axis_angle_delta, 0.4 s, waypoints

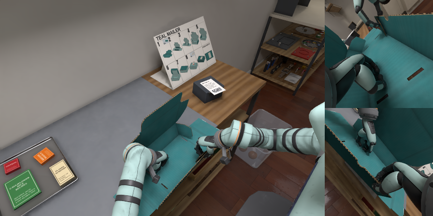R 385 -95 906, -4 0 -100, 99 12 -4, 6, tips 13 32 103, 18 51 103, 4 49 105. L 484 38 848, 0 1 -100, -11 99 1, 2, tips 15 -28 88, 15 -50 89, 5 -37 60. Base. Camera 170 332 1575, 52 -51 -68, -70 -72 0

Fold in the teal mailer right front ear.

right position: 0.5 0.1 -0.2; rotation: -0.18 0.98 -0.01 1.6; gripper: 0.0; thumb: 0.3 2.4 -1.2; index: -0.1 -1.1 -0.4; middle: 0.1 -1.2 -0.6
left position: 0.0 0.2 -0.7; rotation: 0.97 0.23 -0.11 0.5; gripper: 0.5; thumb: 0.0 0.1 0.1; index: -0.1 -0.2 0.2; middle: 0.0 0.0 0.0
base: 0.0 0.0 0.0
